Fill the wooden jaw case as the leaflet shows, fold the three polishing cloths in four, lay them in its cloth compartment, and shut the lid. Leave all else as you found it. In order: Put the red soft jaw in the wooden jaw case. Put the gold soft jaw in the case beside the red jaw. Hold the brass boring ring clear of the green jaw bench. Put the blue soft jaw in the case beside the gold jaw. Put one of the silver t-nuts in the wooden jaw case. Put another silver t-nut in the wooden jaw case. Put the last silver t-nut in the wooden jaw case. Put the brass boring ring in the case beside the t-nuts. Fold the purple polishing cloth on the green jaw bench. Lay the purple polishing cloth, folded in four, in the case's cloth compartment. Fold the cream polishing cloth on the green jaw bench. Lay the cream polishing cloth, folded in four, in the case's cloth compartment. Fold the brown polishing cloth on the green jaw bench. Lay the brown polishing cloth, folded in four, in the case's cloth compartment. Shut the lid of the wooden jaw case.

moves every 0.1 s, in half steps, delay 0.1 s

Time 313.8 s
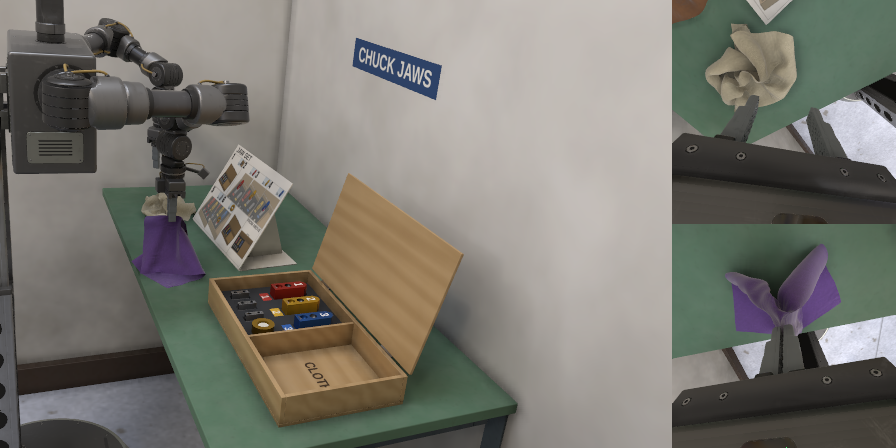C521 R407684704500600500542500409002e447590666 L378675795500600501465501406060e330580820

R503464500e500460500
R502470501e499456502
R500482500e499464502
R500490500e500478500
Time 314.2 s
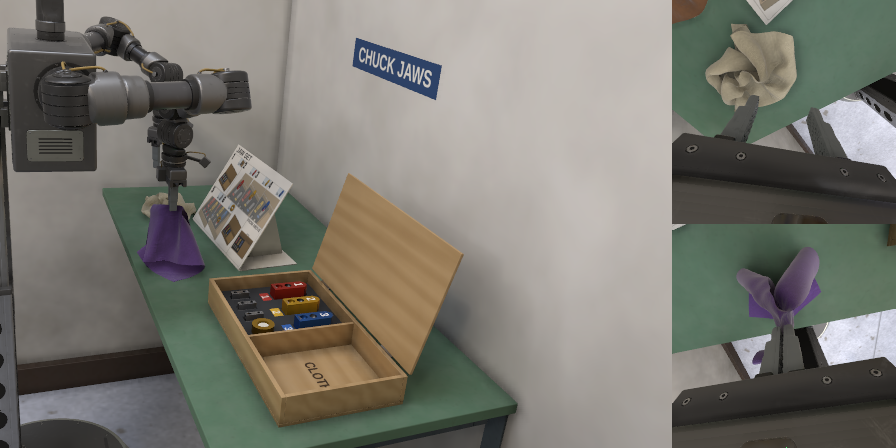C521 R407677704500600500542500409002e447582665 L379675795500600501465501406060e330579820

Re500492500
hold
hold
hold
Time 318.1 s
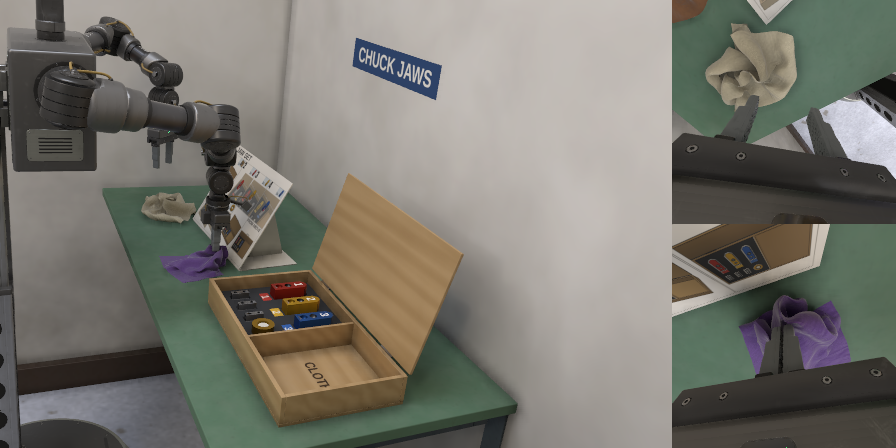C521 R437711718500600500542500409002e442607668 L379675795500600501465501406060e330579820

hold
hold
hold
R502500501500500500540 L500500500499500502490
R503500500500500500540
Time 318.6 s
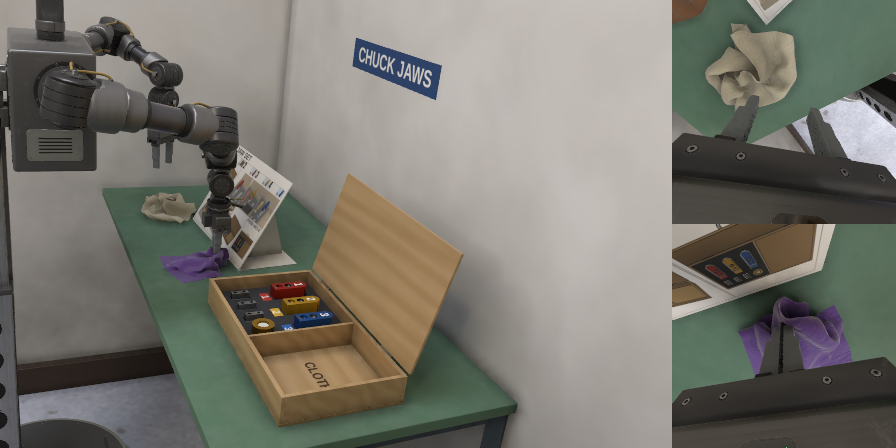C521 R437712718500600500542500409002e441608668 L378675795500600501465501406060e330579820

R500500500500500500540
R498500499502500501535
hold
hold
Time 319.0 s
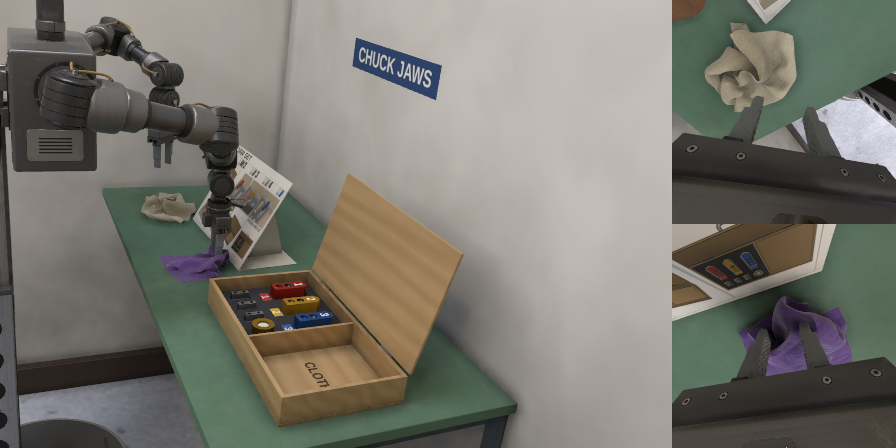C521 R438713718500600500542500409043e441608668 L379675795499600500465500406050e330579820

hold
hold
L501500498
R500498500 L501502491500502500500
R501496498 L505504484500506500500
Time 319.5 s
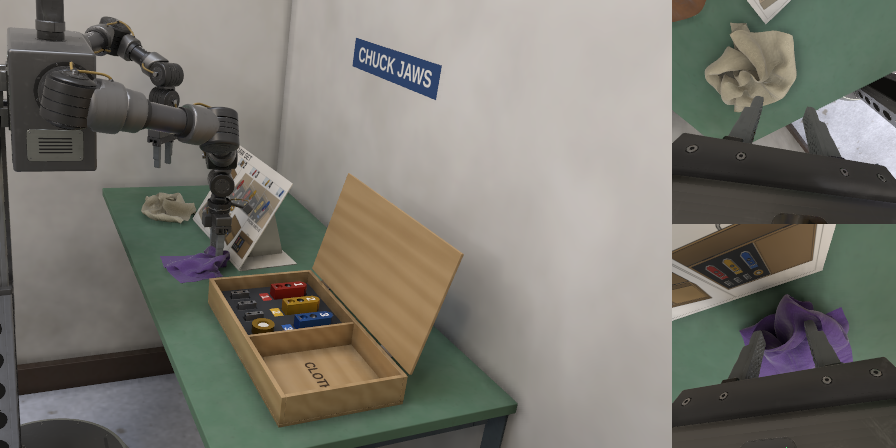C521 R438713718499600500542501409050e441608668 L379675795499600500465500406050e330579820

R501490498 L508510469500510500500
R500484497 L514516456501516498500
R497472498 L518520441500520500500
R492462497 L520524431500524500500
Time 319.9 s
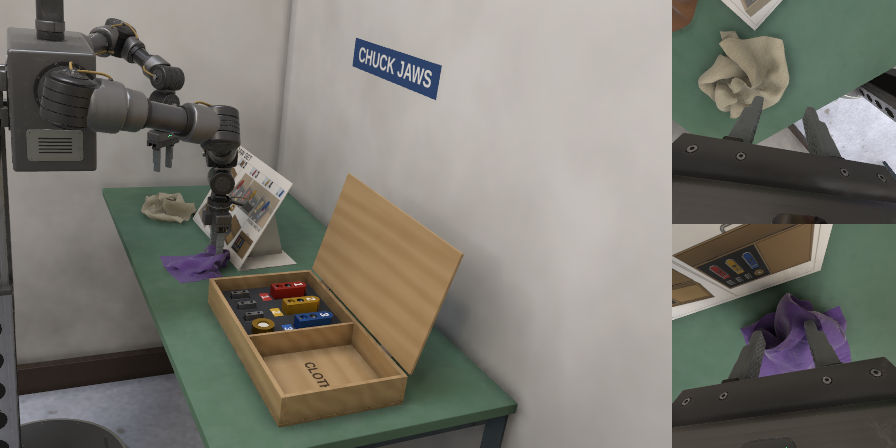C521 R438710718499600501542501409050e442606667 L380677789500600500458500409050e335580819

R492452494 L523524428500526500500
R491448491500496500500 L521526426500526500500
R493450485500490500500 L521526426500526500500
R495458479498484499500 L520526428500526500500
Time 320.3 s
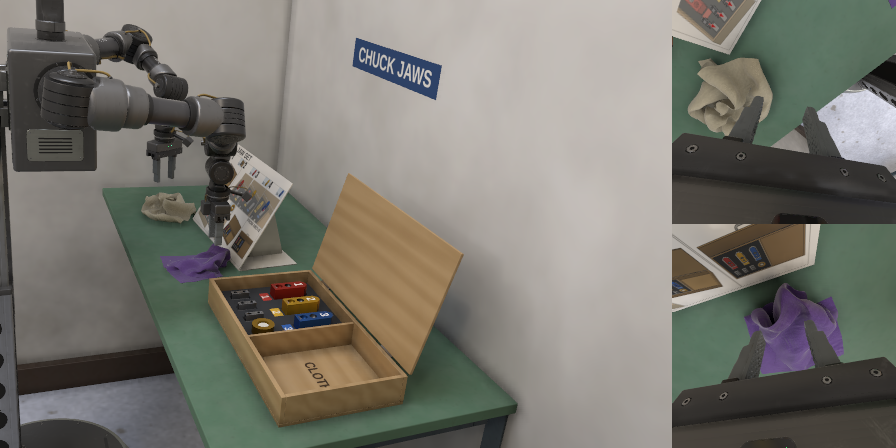C521 R436702717500600501544501410050e445601666 L384682776500600501444500417050e348583816

R498470469498476499500 L521526426498526499500e577518469
R500478463500470500500 L521526426498526499500
R502484460500464500500 L521526426500526500500
R504488456499462502500 L521526426500526500500
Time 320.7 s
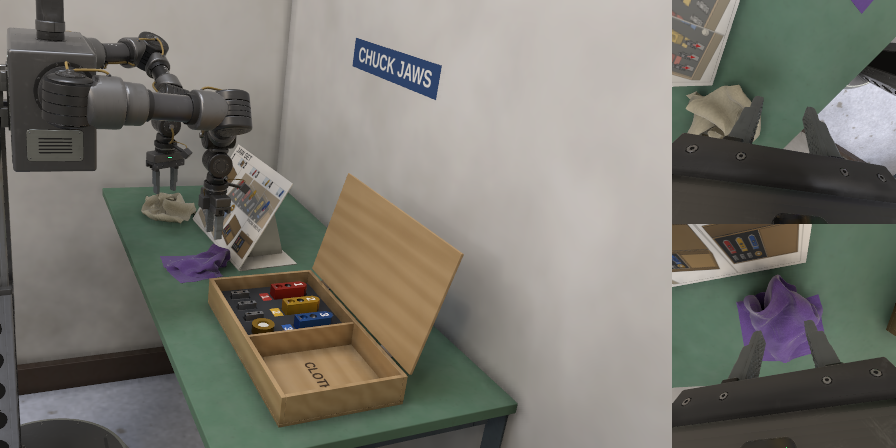C521 R436696711500600501557500418050e449595662 L388687763500600500431500428050e362587810

R503490455499460502500 L523526428500524500500
R503490455500460500500 L520528431500524500500
R502488457500460500500 L518530434500522500500
R502488457500462500500 L516530437498520499500
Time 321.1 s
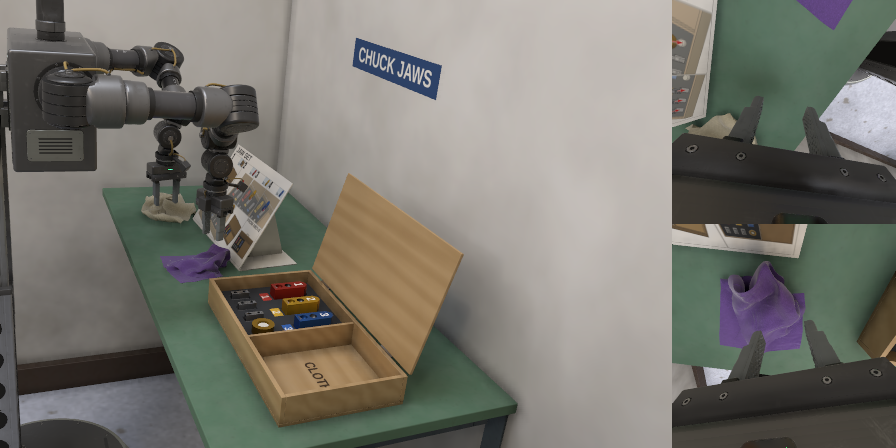C521 R436694703500600500576500435050e453591656 L392692750500600501420500440050e376592801

R503488455500462500500 L516532440500516497500
R503490455500462500500 L517534443501514496500
R504488456500462500500 L514536446502512497500e546532447
R502490457500460500500 L516536447502512497500e543532444
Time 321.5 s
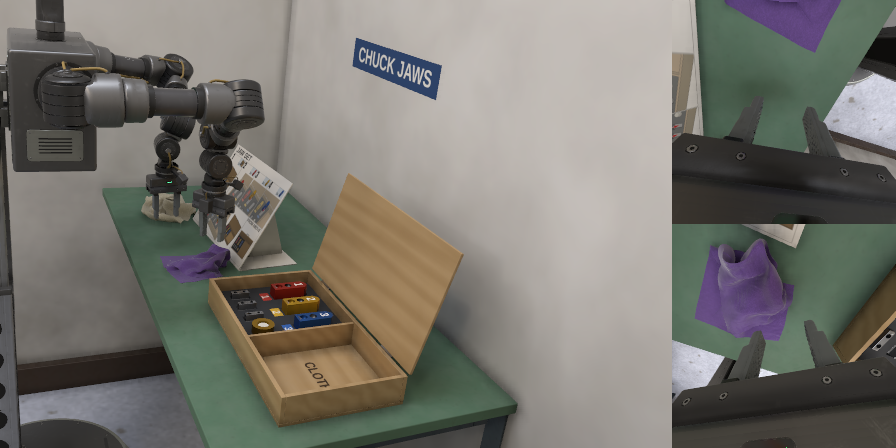C521 R437692694500600501591500459050e457586649 L395699737501600501414502449050e388600790

R503490455500460500500 L514536446501514498500e539532447
R502490457500460500500e510474475 L514536446500514497500e532534449
R503488455499462502500 L513536448500512497500e530534445
R502488457500462500500 L515536449501512496500e526534450
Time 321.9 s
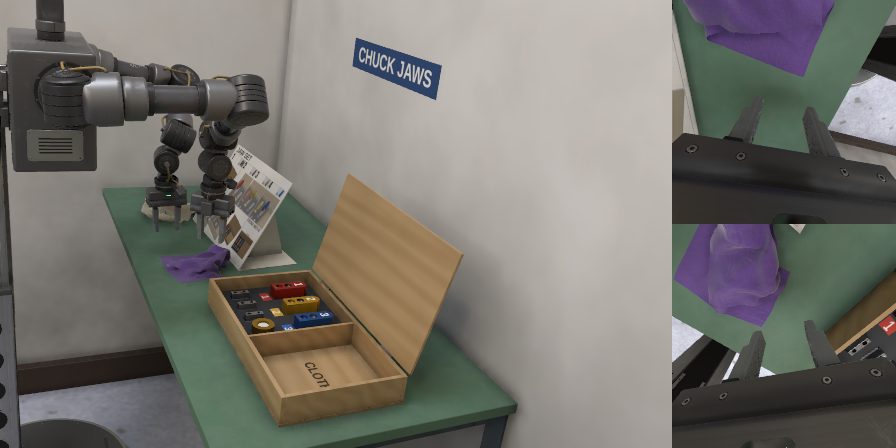C521 R437690687500600501598500480050e459583645 L398705729502600501410503456050e393605782

R502488457500462500500e514490463 L512536457502510497500
R503490455500460500500e516502457 L510536465501508498500
R504488456500460500500e514504456 L506536477501506498500
R503490455500462500500 L504538488
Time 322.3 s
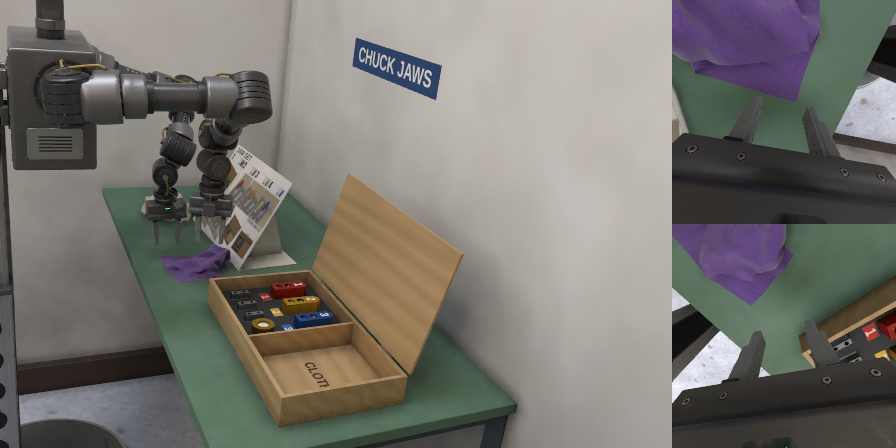C521 R438688678500600501600500509050e462580636 L400713721504600502408505462050e397612772

R503490458498462499500 L499536494
R503488458498462499500 L500530500
R503488458500462500500e509494460 L499522502
R502488457500462500500e512508449 L500514500
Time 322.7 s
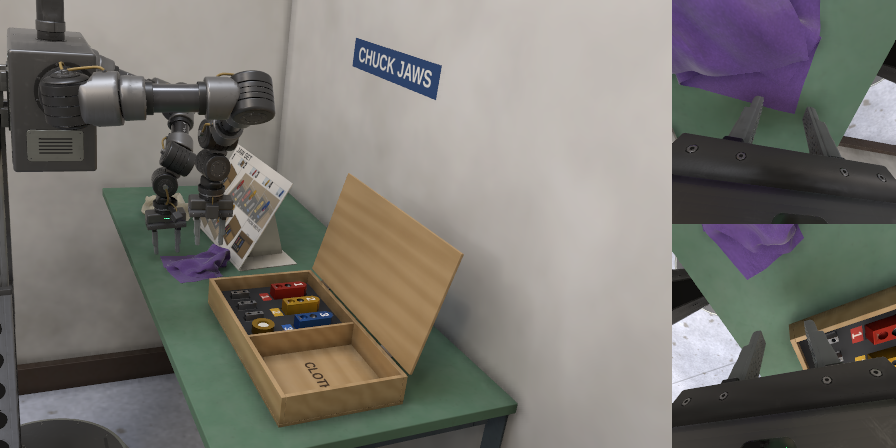C521 R439686670501600501594499533050e464578629 L400719720505600502407505462050e397617771

R503490455500462500500
R503492455500462500500
R504490461500466500500 L500500500
R501490468499470502500
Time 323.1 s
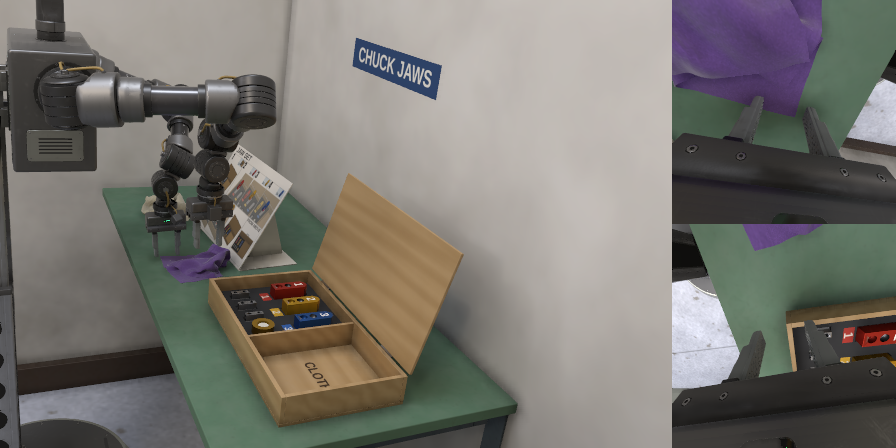C521 R439684663500600501585499553050e466578622 L401720720505600502408505462050e396618771

R499494477499478502500
R499496484500486500500
R501498491500492500500
hold
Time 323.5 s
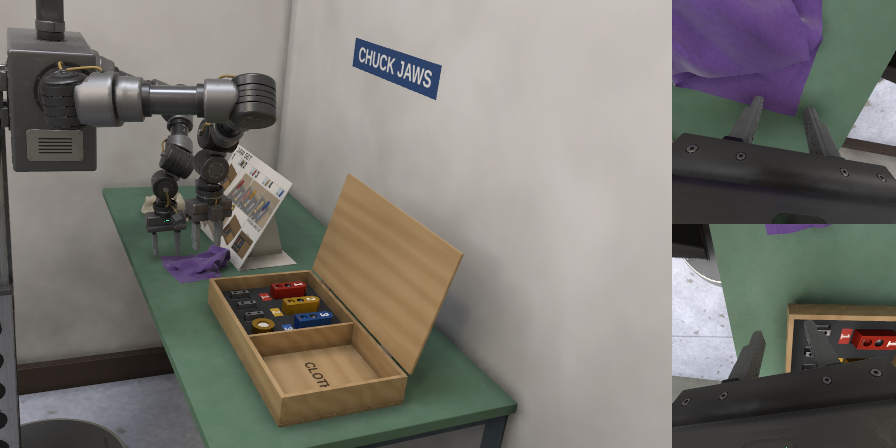C521 R439683658500600501577499564050e466577617 L400720720505600502408505462050e396618771

hold
hold
hold
L500502500
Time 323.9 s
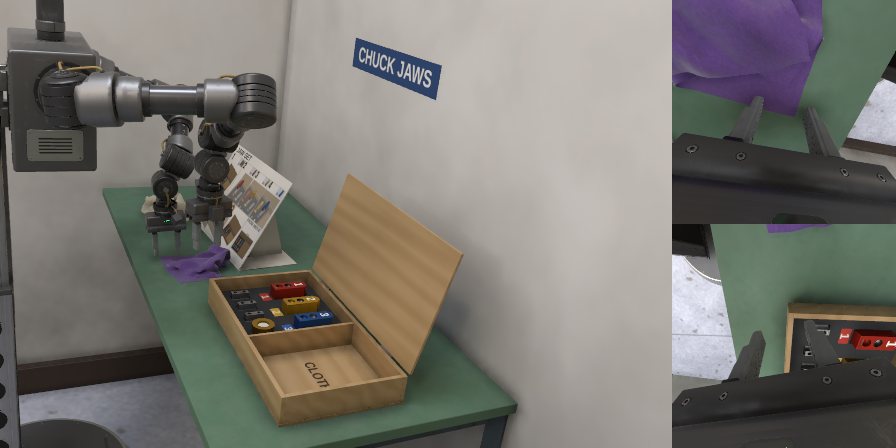C521 R440683658500600501576500564050e466577616 L400720720505600502408505462050e396618771

L503506500
L503508500
L503508500
L502508501
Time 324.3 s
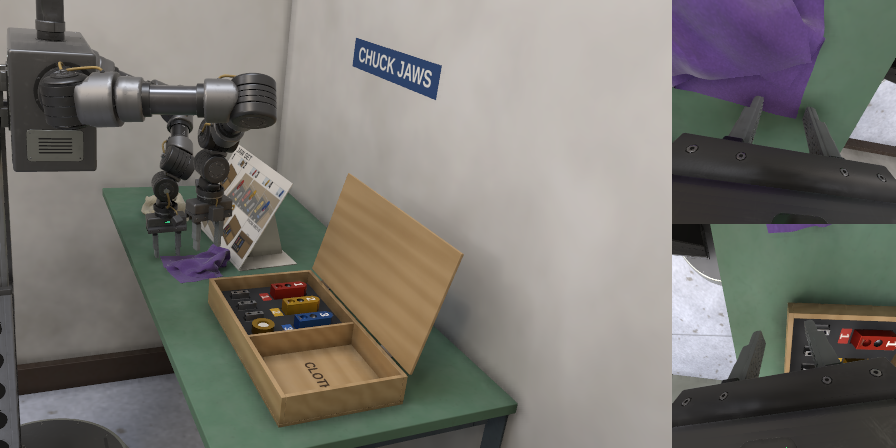C521 R440683658500600501577500564050e466577616 L401721720505600502408505462050e396618771

L502506501
L502504501
hold
hold
hold
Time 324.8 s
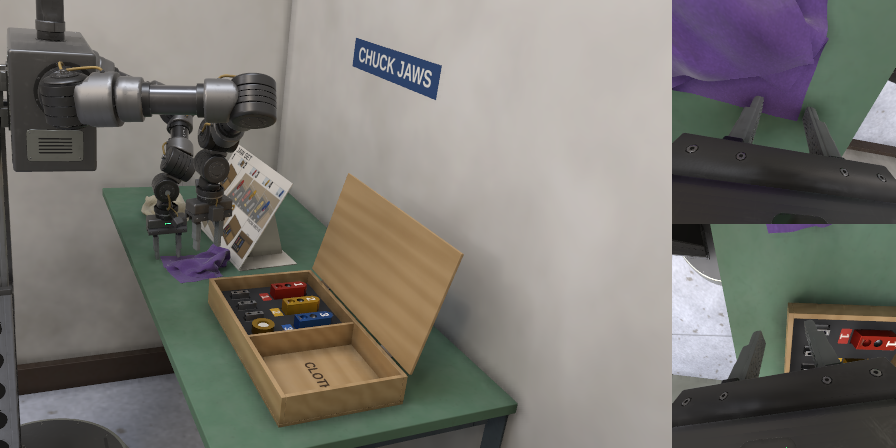C521 R440683658500600501577500564050e466577616 L401722720505600502407505462050e396619771

L500500500500502500497
hold
hold
L500500500500500500497
hold
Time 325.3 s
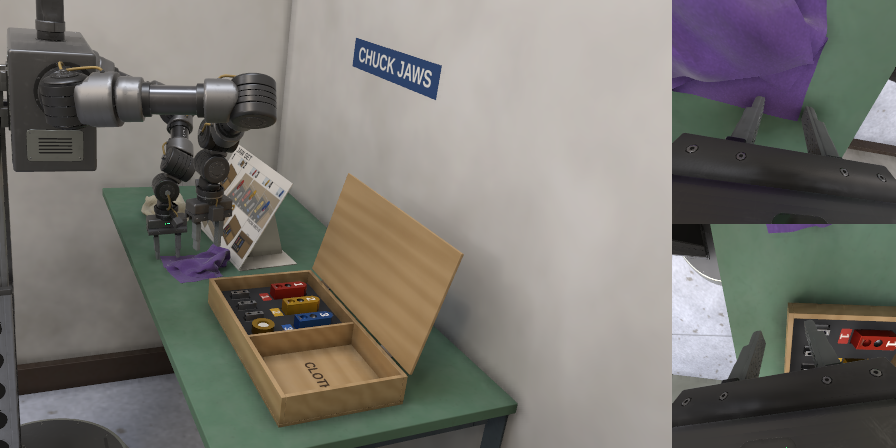C521 R440683658500600501577500564050e466577616 L401722720505600502407505463044e396619771

L500500500500500500497
hold
L500500500500500500497
hold
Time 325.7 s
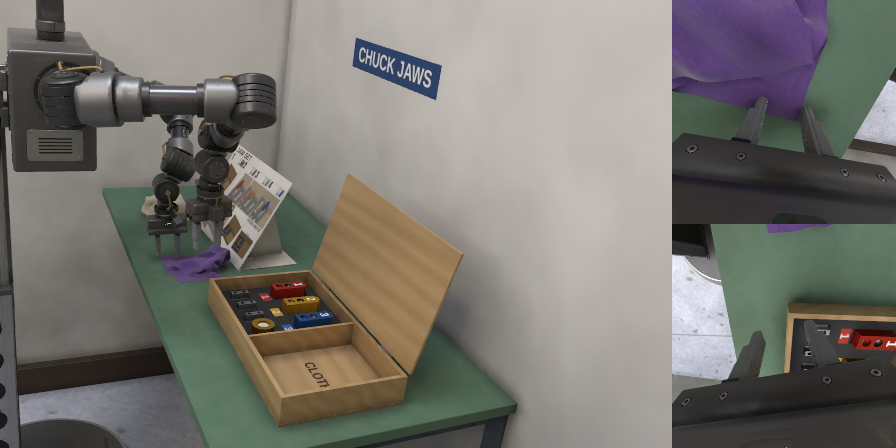C521 R440683658500600501577500564050e466577616 L401722720505600502407505463038e396619771

L500500500500500500497
hold
L500500500500500500497
hold
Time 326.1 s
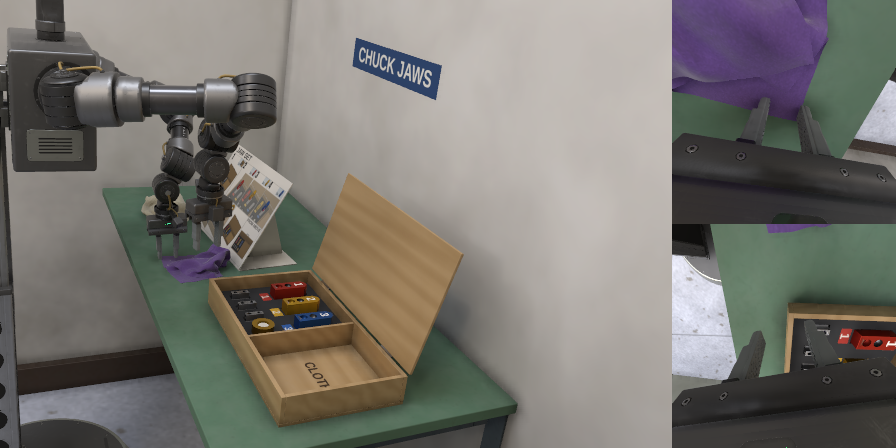C521 R440683658500600501577500564050e466577616 L401722720505600502407505463032e396619771

L500500500500500500497
hold
L500500500500500500497
hold
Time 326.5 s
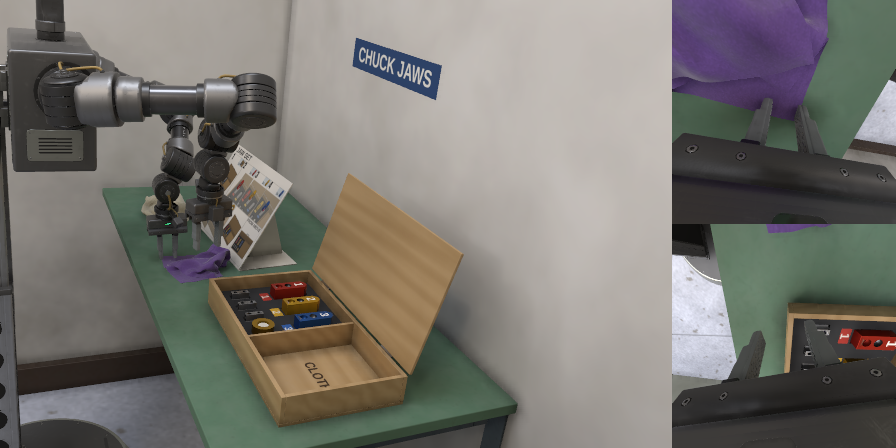C521 R440683658500600501577500564050e466577616 L401722720504600502407505463026e396619771

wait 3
L498492499
L498486499500500500497
L500486500500500500497
L500492500500500500497
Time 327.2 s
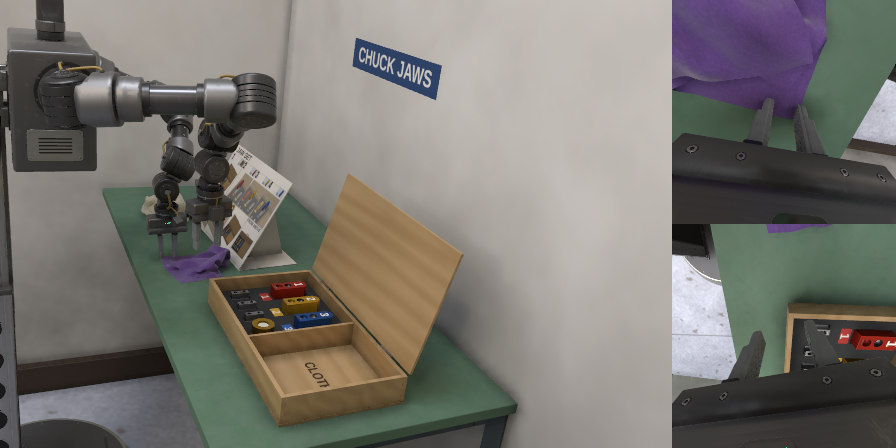C521 R440683658500600501577500564050e466577616 L401721720505600502407505463026e396618771

hold
hold
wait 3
L499502504498498506527
L499504509496498509500
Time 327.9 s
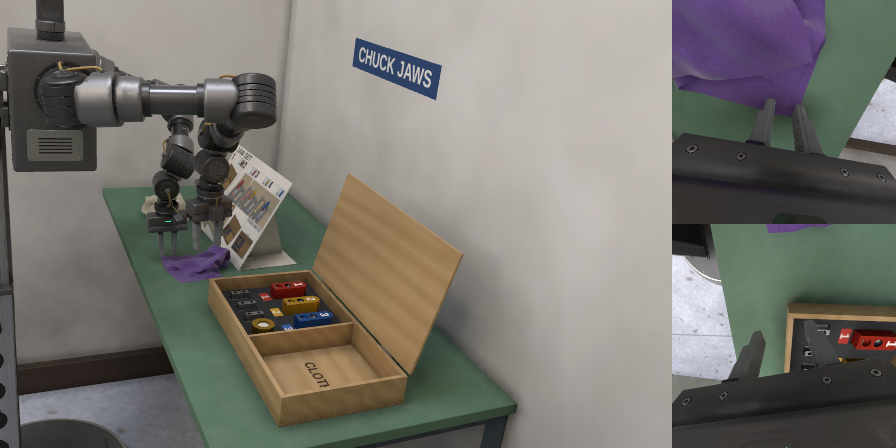C521 R440683658500600501577500564050e466577616 L401720720505600502407505463023e396618771

L500504510496498509500
hold
hold
R498500499
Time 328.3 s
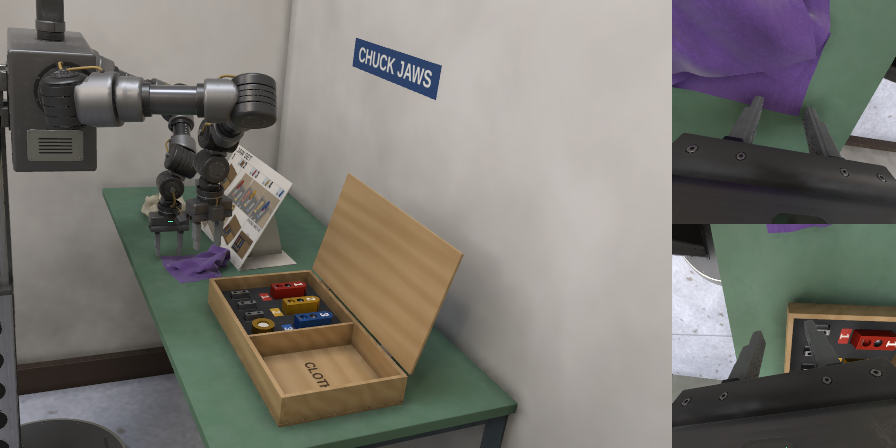C521 R440683658500600501577500564050e466577616 L401721722500600500407500462050e396617773

L500504500
L500508500
L499512502
L498512499
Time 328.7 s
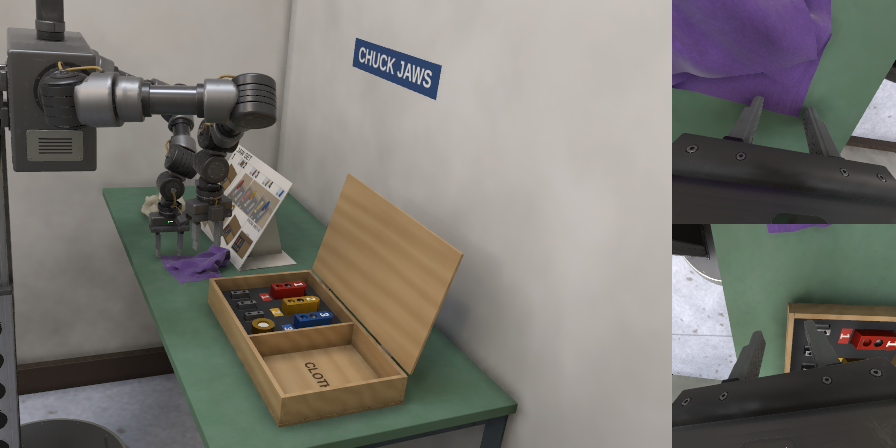C521 R439683658500600501577500564050e466577616 L401721721500600500407500462050e395618773

hold
L500502500
hold
hold
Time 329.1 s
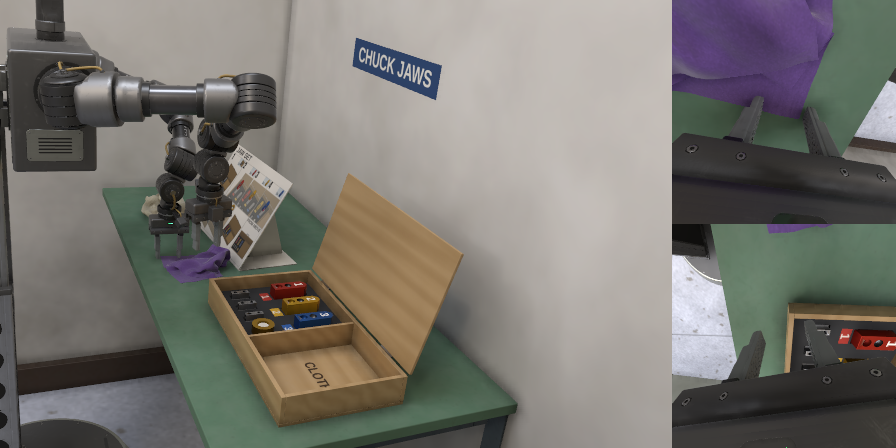C521 R439683658500600501577500564050e466577617 L401722721500600500407500462050e395619773

L500502500500500500497
hold
hold
L500502500500500500497
hold
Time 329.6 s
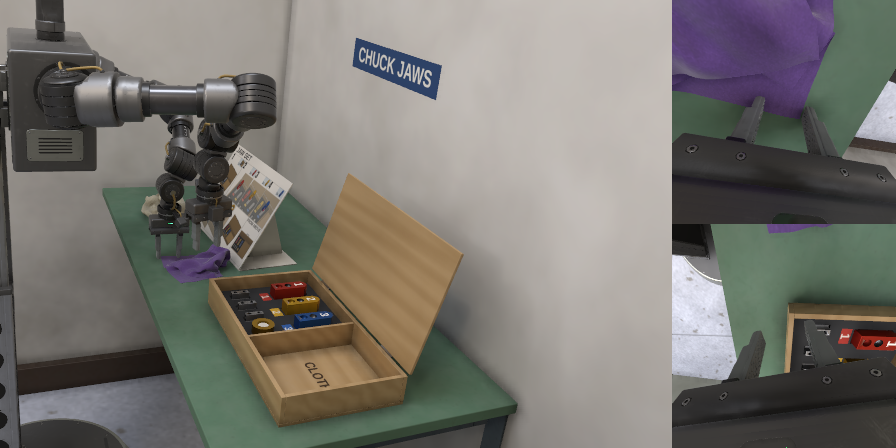C521 R439683658500600501577500564050e466577617 L401722721500600500407500462047e395619773

L499502502499500502497
hold
L497502500499500502497
hold
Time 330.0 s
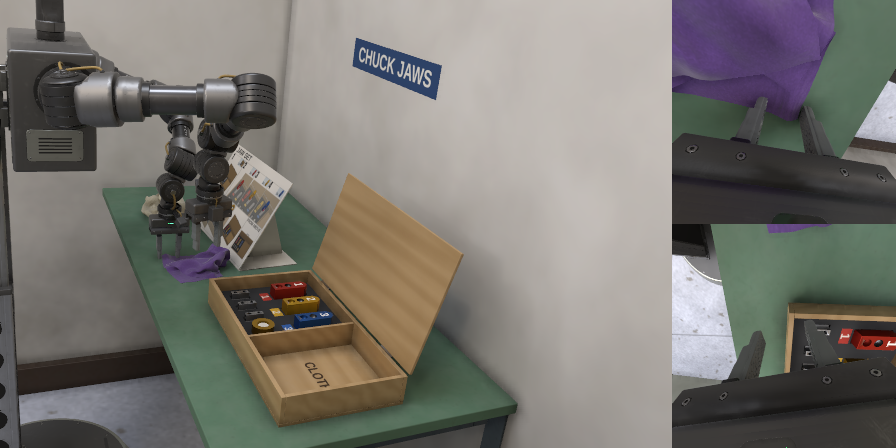C521 R439683658500600501577500564050e466577617 L401722721500600500407500462041e395619773

L498502499500500500497
hold
L500502500500500500497
hold
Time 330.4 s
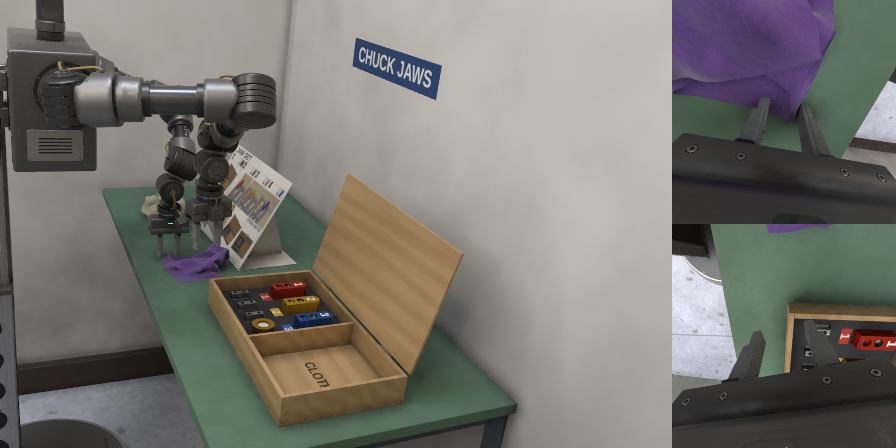C521 R439683658500600501577500564050e466577617 L401722721500600500407500462036e395619773

L499502502500500500497
hold
L497502500499500502497
hold
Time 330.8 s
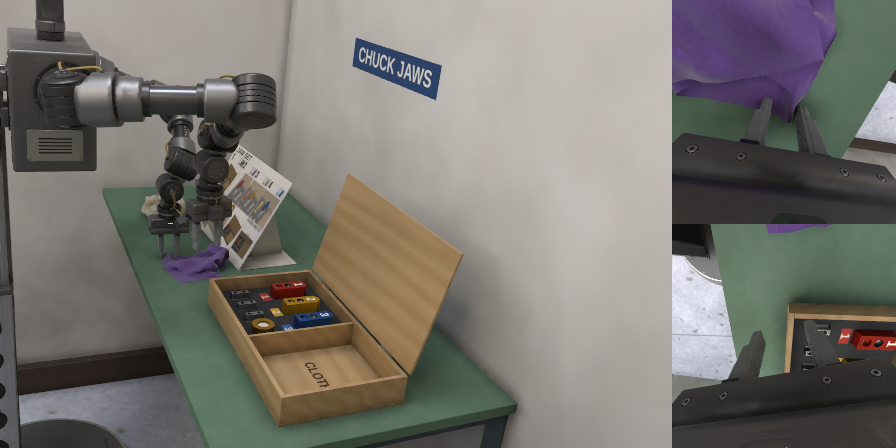C521 R439683658500600501577500564050e466577617 L401722721501600500407501462030e395619773

L500502500500500503497
L500502500
L500502500500500500497
L500502500500500500490
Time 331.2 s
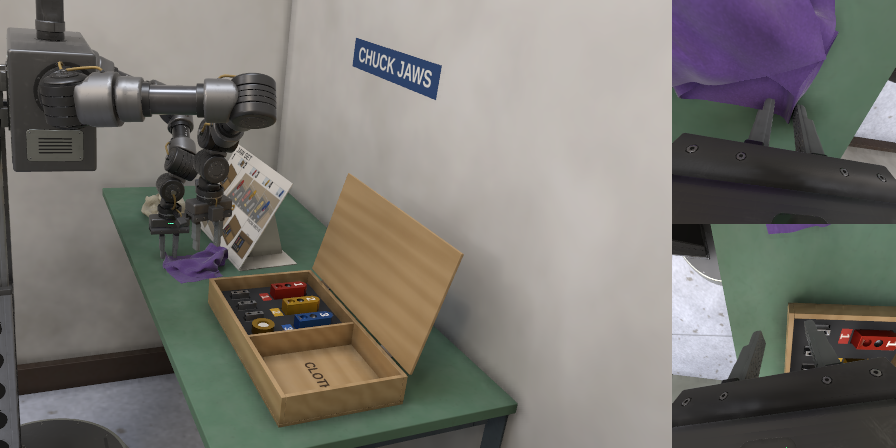C521 R439683658500600501577500564050e466577617 L401722721500600500407500462024e395619773

hold
L499502502500500500509
hold
hold
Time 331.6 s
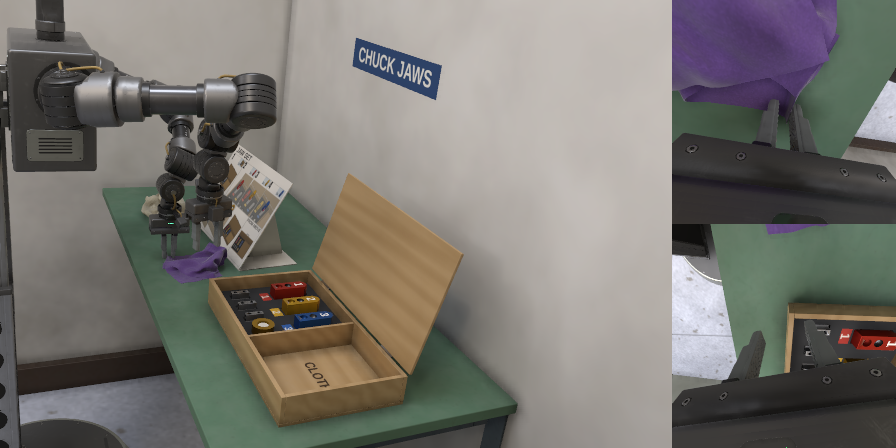C521 R439683658500600501577500564050e466577617 L401722721500600500407500462015e395619773

hold
L500502500
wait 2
L500502500500500500497
hold
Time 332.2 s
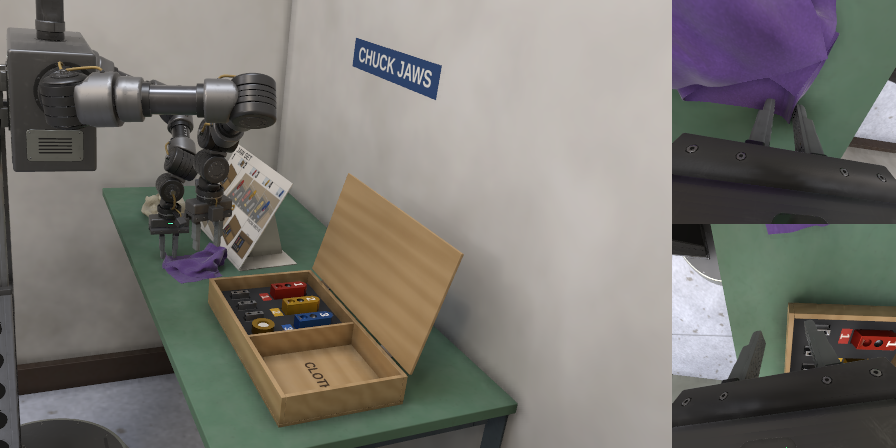C521 R439683658500600501577500564050e466577617 L401722721500600500407500462024e395619773

hold
L500502500500500500497
hold
L500502500500500500497
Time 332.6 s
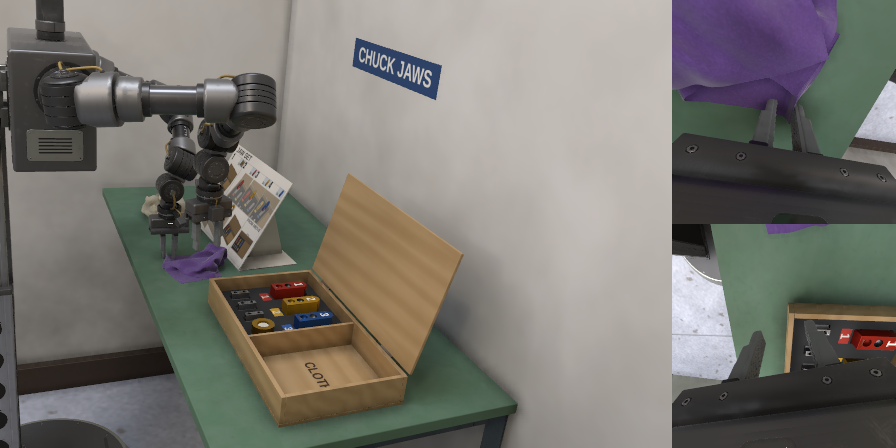C521 R439683658500600501577500564050e466577617 L401722721500600500407500462019e395619773

hold
L497502500499500502497
hold
L499502502500500500497
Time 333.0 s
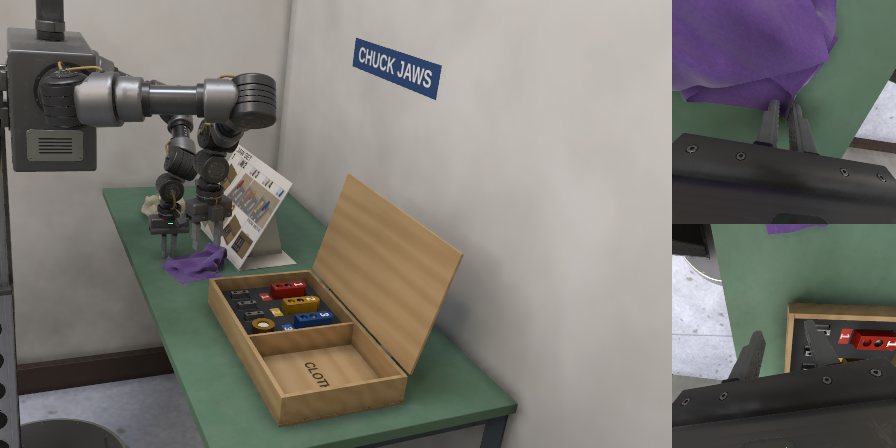C521 R439683658500600501577500564050e466577617 L401722721500600499407500462013e395619773

L500502500
L500502500500500500497
hold
L500502500500500500497
